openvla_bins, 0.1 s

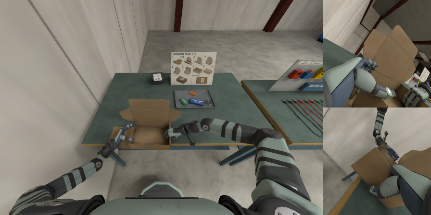R 52 203 718, -24 58 78, -97 -16 -18, 8, tips 14 28 104, 18 48 106, 6 48 105, -10 48 103. L -177 152 670, 99 -13 4, 13 90 -41, 75, tips 17 4 104, 18 -84 105, 3 -83 105, -10 -84 102. Base. Head 0 50. Camera 1558, 0 -64 -77

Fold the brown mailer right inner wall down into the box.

128 128 128 128 128 128 38 128 125 129 128 130 128 128 131 128 128 131 128 128 128 128 128 128 128 253 128 127 128 128 128 128 128 128 128 128 128 128 128 128 128 128 128
